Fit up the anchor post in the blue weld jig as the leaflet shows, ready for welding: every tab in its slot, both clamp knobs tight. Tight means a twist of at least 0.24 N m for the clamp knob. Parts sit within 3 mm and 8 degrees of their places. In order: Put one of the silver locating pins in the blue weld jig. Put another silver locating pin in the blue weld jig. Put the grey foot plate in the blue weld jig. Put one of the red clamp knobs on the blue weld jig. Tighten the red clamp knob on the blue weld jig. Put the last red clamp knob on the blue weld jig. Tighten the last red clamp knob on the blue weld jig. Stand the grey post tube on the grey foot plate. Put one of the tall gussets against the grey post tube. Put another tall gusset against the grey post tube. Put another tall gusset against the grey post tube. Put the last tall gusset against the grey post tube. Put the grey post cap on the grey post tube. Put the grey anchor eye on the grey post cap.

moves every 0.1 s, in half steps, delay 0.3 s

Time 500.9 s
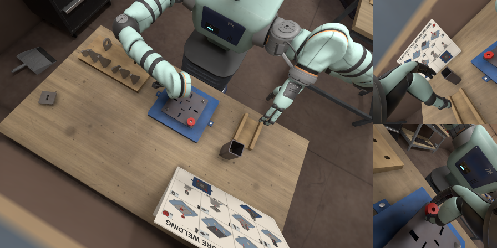C570 R515655347499600499537501593026t511521604i518558605m504560605e464618380 L578609306500600500538500593068t513501604i517421605m503420605e657590330

R500496504500516500500
R500496504500516500500
R500496504500516500500
R500496504500516500500
R500494504500516500500
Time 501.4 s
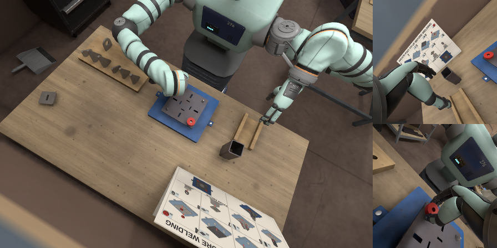C570 R515655347500600500552500586026t511521604i518558605m505560605e462623382 L578609306500600500538500593068t513501604i517421605m503420605e657590331

R500496504498518500500t507535484e498522508
R500496504498518500500
R500496504500516500500
R500496504500516500500
R500496504500516500500
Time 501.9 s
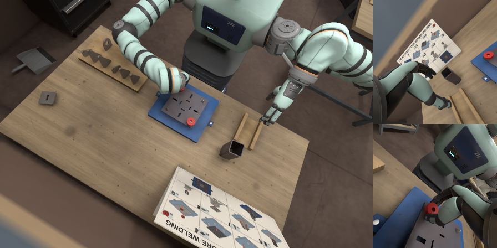C570 R515655348500600499565501576026t512521604i518558605m505560605e461628385 L578609306500600500538500593068t513501604i517421605m503420605e657590331

R500496504500516500500
R500496504500514500500
R500496504500508500500
hold
hold
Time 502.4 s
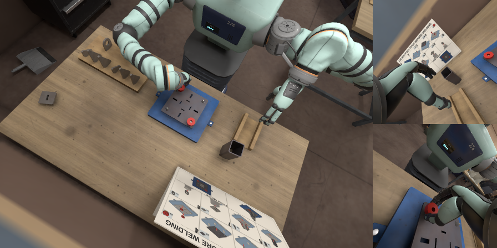C570 R515655348500600500575501566026t513521604i518558605m505560605e460633387 L578609306500600500538500593068t513501604i517421605m503420605e657590331

Re496492500
Re486466502
Re480444504
Re482434506
Re486430504
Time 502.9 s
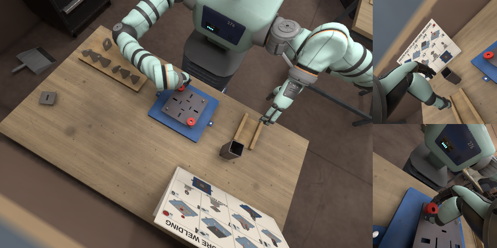C570 R515655348500600500576501565026t513521604i518558605m505560605e459630387 L577609306500600500538500593068t513501604i517421605m503420605e657590331

Re492428504
Re496450504
hold
hold
hold
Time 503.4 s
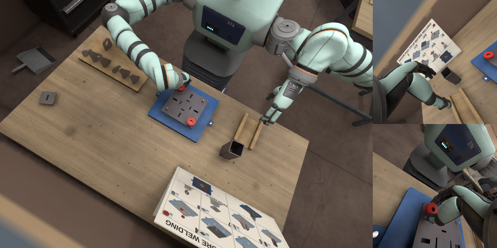C570 R515655348500600500576500565026t513521604i518558605m505560605e456612388 L578609306500600500538500593068t513501604i517421605m503420605e657590331

R500496504498504500500
R500496504498508500500
R498494504500512500500
R500494504500514500500
R500496504500514498500
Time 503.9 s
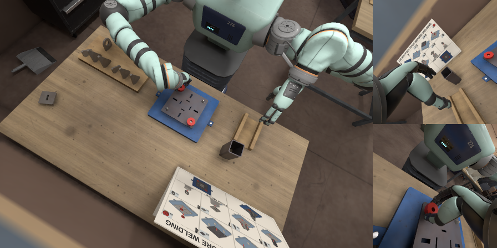C570 R515655348500600499579501562026t513521604i518558605m505560605e455612389 L578609306500600500538500593068t513501604i517421605m503420605e657590331

R500494504500516498500
R500494504500516500500
R500494504500516500500
R500494506500516500500
R500494506500514500500
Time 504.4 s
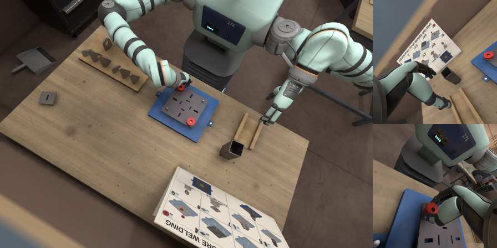C570 R515655348500600500586500551026t513521604i518558605m505560605e453614391 L577609306500600500538500593068t513501604i517421605m503420605e657590331

R500494504500514500500
R500494504500516500500
R498494506498516500500
R498496504498516500500
R500496504500516500500
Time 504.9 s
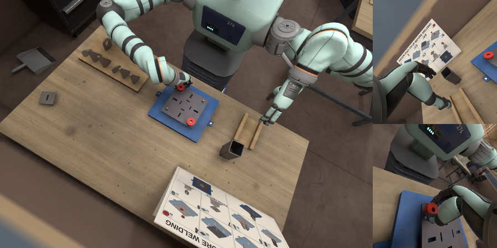C570 R515655348500600500593500538026t513521604i518558605m505560605e450616393 L578609306500600500538500593068t513501604i517421605m503420605e657590331

R500496504500516498500
R500496504500516498500
R500496504500516500500
R500496504500516500500
R500496504500516500500
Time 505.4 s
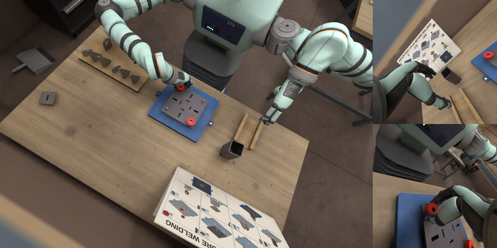C570 R515655348500600499597500524026t511521604i518558605m505560605e448618396 L577609306500600500538500593068t513501604i517421605m503420605e657590331

R500496504500514500500
R500494504500514500500
R500496504500516500500
R500496504498516500500t510535484m499486494
R500496504498516500500
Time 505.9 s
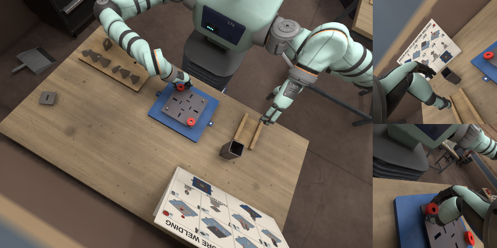C570 R515655348500600500600500510026t510522604i518558605m505561605e446619399 L577609306500600500538500593068t513501604i517421605m503420605e657590331

R500494502500516500500
R500494502500516500500
R500496502500516500500
R500496502500516500500t512535484i498477491m501486495
R500496502498516500500
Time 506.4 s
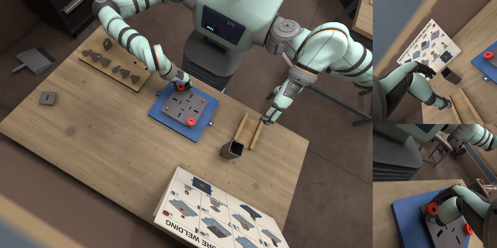C570 R515655348500600500600500495025t510522604i518558605m503560605e445620401 L577609306500600500538500593068t513501604i517421605m503420605e657590331

R500496502500514500500
R500496502500510500500
hold
R498496502500506500500
R498494502500508500500
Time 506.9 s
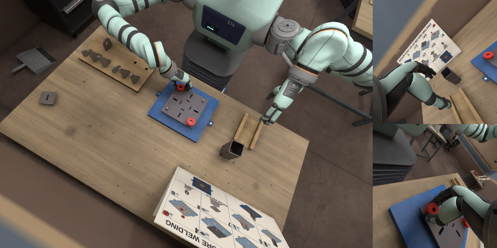C570 R515655348500600500599500483026t510521604i517558605m503560605e444620403 L578609306500600500538500593068t513501604i517421605m503420605e657590331

R500494502498508500500
R498496502498508500500
R498496502500508500500
hold
R500498502500498500500t513535483
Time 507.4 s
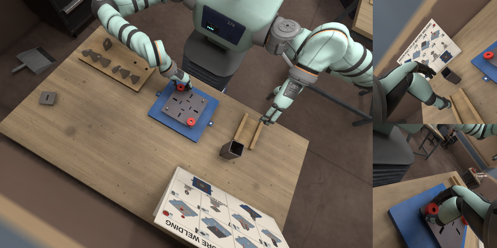C570 R515655348500600499598500479026t510521604i517559605m503561605e443620404 L578609306500600500538500593068t513501604i517421605m503420605e657590331

hold
hold
hold
hold
Rt509524491i500485495m500491497
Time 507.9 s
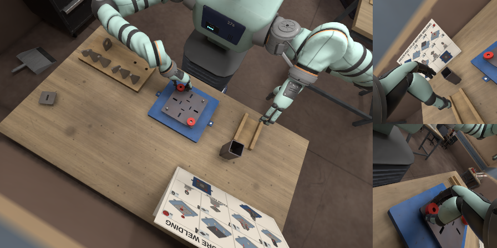C570 R515655348500600500598500479027t510521604i518559605m503561605e443620404 L578609306500600500538500593068t513501604i517421605m503420605e657590331

Rt502506499i500496499m500498499
Rt500499500i500501500m500501500
Rt500499500i499502500m500501500
Rt501499500i499502500m500502500
Rt501498500i499502500m500502500
Rt502492500i500506500m500507500
Rt503490500i500510500m500508500
Rt502493500i501507500m500505500
Rt501498500i501502500m501500500
Rt501500500i501498500m500498500
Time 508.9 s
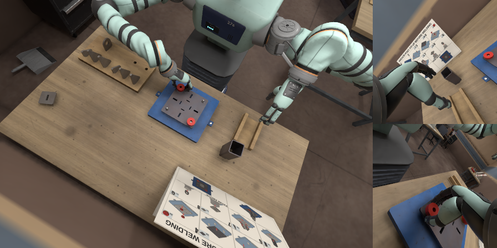C570 R515655348500600500598500479042t511513604i517566605m503568605e443620404 L577609306500600500538500593068t513501604i517421605m503420605e657590331

Rt501501500i500498500
hold
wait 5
R502488502 L498500498
R502476502 L496504494
R500460502 L492510486
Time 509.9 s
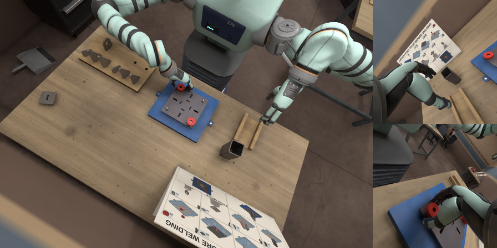C570 R515655348500600500598500479045t513511604i518568605m503568605e443620404 L577609306500600500538500593068t513501604i517421605m503420605e657590331

R498450504 L488514480
R498446504 L486516476
R494446504 L486516474
R484452508496502500500 L488516474
R472464512494506502500 L488516478
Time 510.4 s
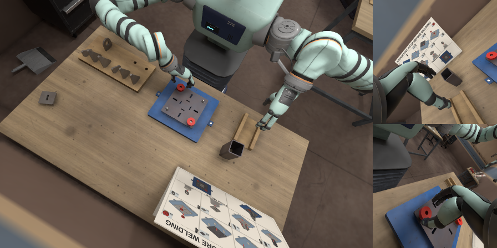C570 R515645349500600500598500479045t513511604i518568605m503568605e443615403 L575613301500600500538500593068t513501604i517421605m503420605e655592328

R462476518492508504500 L486516478
R452484522490510504500 L486518476
R446490522490512504500 L486520476
R444494522490512504500 L488520476
R442496520490512504500 L488518474
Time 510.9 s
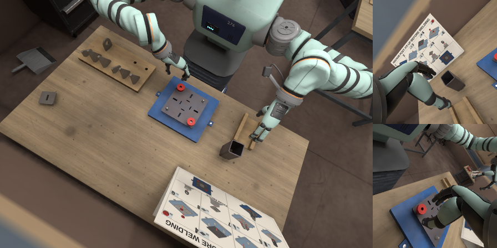C570 R506636352497600493596501473045t513511604i518568605m503568605e439610412 L571618293500600500538500593068t513501604i517421605m503420605e652595324

R442496520490512504500 L488516476
R442496520488510504500 L488520478
R442496520488510506500 L488524482
R442498520490512506500 L490526484
R444496518490512504500 L492528486
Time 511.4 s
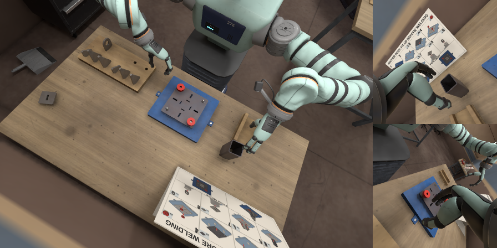C570 R490636356493598483592500462045t513511604i518568605m503568605e434608431 L568624286500600500538500593068t513501604i517421605m503420605e648599321

R446496518490510504500 L494528488
R452498518492510504500 L496524490
R464498514494508504500 L496518494
R476496510496506504500 L498512498
R488496506
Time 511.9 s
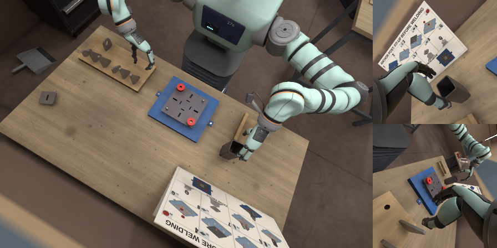C570 R474636361487596475588500452045t513511604i518568605m503568605e433605448 L565633281500600500538500593068t513501604i517421605m503420605e646603319

R498498502498500500500
hold
R502498502500500500500
hold
hold
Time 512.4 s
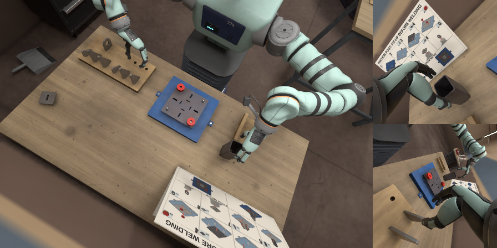C570 R471636362485595473587500450045t513511604i518568605m503568605e434604452 L565635281500600500538500593068t513501604i517421605m503420605e646604319

L502498500
hold
L502496502
L502496502
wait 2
L500502502
L500506502500502500500
L502514502
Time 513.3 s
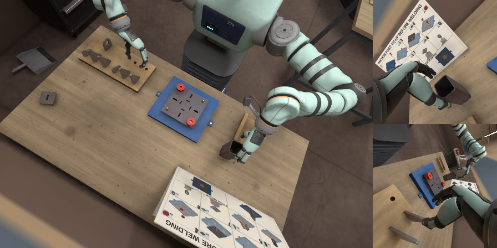C570 R471636362485595473587500450045t513511604i518568605m503568605e434604451 L565635281500600500538500593068t513501604i517421605m503420605e646604319

L502520502
L500524502
L498526502
L500526502
L502524502500502500500
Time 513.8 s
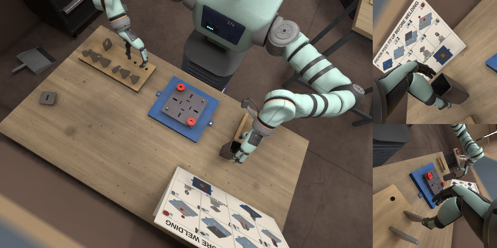C570 R471636362485595473587500450045t513511604i518568605m503568605e434604451 L565641281500600500539500592068t513501604i517421605m503420605e647606319

L502516502
L500510502
L500504502
hold
hold
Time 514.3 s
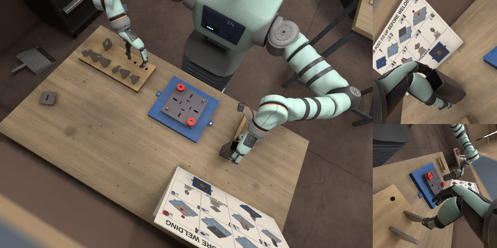C570 R471636362485595473587500450045t513511604i518568605m503568605e434604451 L565646281500600500540500592068t513501604i517421605m503420605e647609319

Lt500497500i500504500m500503500
Lt500491500i500509500m500509500
Lt500487500i500513500m500512500
Lt500488500i500512500m500512500
Lt500497500i500502500m500501500
Lt500487499i500508500m500502500
Lt502473494i500517497m500506498
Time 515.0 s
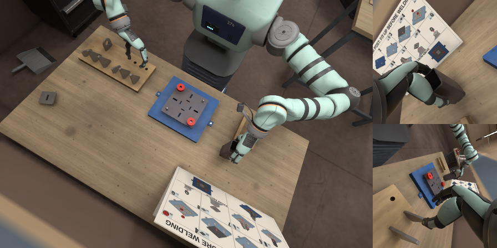C570 R471636362485595473587500450045t513511604i518568605m503568605e434604451 L565646281500600500539500592049t513491604i517430605m503430605e647609319

R502496502 Lt503466490i500523495m500511497
Lt503468491
Lt503465489i499527493m501515497
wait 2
Li500526494
Lt503467489i500524494m500513497
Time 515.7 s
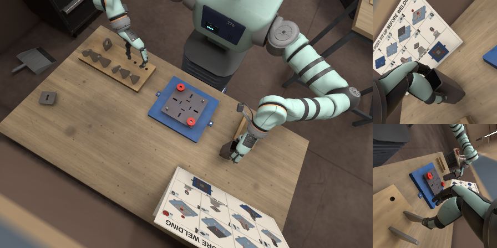C570 R471636362485595473587500450045t513511604i518568605m503568605e434604451 L565646281500600500540500592044t513488605i517432605m504432605e647609319

L502488502t502468491i500523495m500512498
L502476502t502469491
L500460502t502470492i499522496
L500448504t502471493i499521496m500511498
L502438504t502473493i499520496
L502436502i500519497m500510498
L498442504t502474494
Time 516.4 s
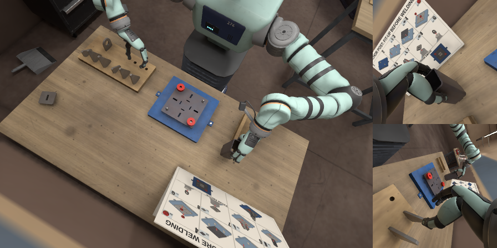C570 R471636362485595473587500450045t513511604i518568605m503568605e434604451 L565640281500600500540500592044t513488605i518432605m503432606e647606319

L492448510
L484460518t502472493i499520496
L478472526500502500500
L470482536
L466490542498502500500
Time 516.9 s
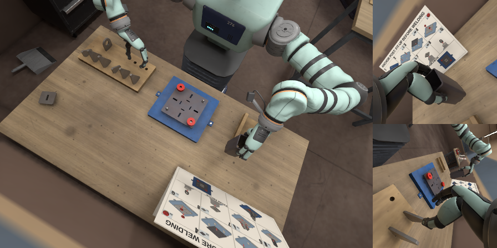C570 R471636362485595473587500450045t513511604i518568605m503568605e434604451 L563626282500600500539500592044t513489605i518432606m503432606e644601318

L464494544500504500500
L464494542t502471492
L464496542500502500500i499521495m500511497
L464496544
L462496544500504502500t502470492
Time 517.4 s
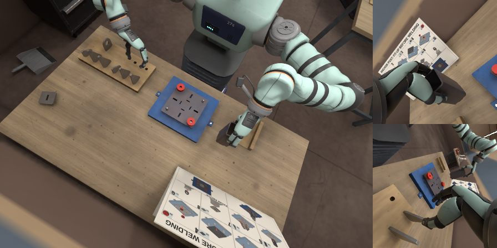C570 R471636362485595473587500450045t513511604i518568605m503568605e434604451 L554625293500600500542500591044t513489605i518432606m503432606e636599315

L462494544
L464494544500504500500
L464494544
L464494544500502500500
L466492544500504500500
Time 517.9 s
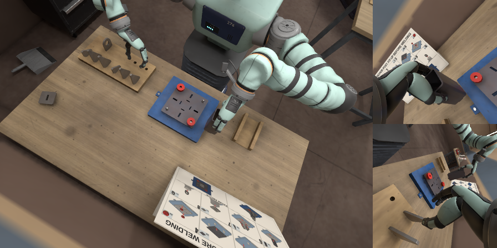C570 R471636362485595473587500450045t513511604i518568605m503568605e434604451 L543625304500600500544500590044t513489605i517433605m503432605e626597312

L466492544
L466492542500502502500
L466492542500502502500
L464494544500504500500e448498500
L464496542e448498502
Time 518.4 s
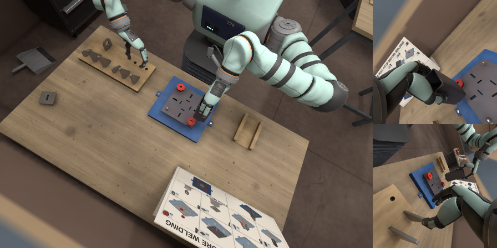C570 R471636362485595473587500450045t513511604i518568605m503568605e434604451 L532625316500600499546500589044t513489605i517433605m503432605e613592312

L466498540502502500500
L472506536
L480518528500502502500t501470493i500520496m501510498
L490526516
L498532508
